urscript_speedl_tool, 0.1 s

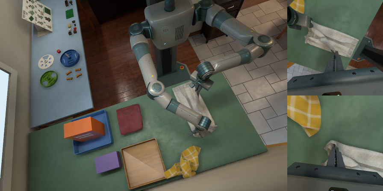R 199 1213 198, 0 100 0, -43 0 90, 3. L 204 1010 433, 0 100 0, -73 0 68, 4. Base. Camera 1244, -15 91 38, 99 16 0

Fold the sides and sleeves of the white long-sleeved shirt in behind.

speedl(in_tool([0.000, 0.000, 0.000, 0.00, 0.00, 0.00]), a=5) # right
rq_move(255) # right
speedl(in_tool([0.035, 0.103, 0.026, 0.11, 0.00, 0.51]), a=5) # left
rq_move(243) # left
set_base([0.000, 0.000, 0.00])
